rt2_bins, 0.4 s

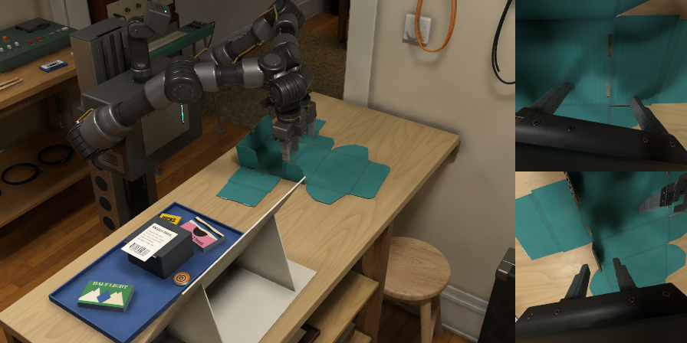R 606 2 950, -2 14 -99, -7 99 14, 42. L 526 186 865, 5 -1 -100, 10 100 0, 110. Base. Camera 1380 -1246 1879, -48 67 -56, 82 57 -1

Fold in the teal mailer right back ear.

0 122 127 129 123 133 71 146 128 128 128 128 128 128 0 128 128 128
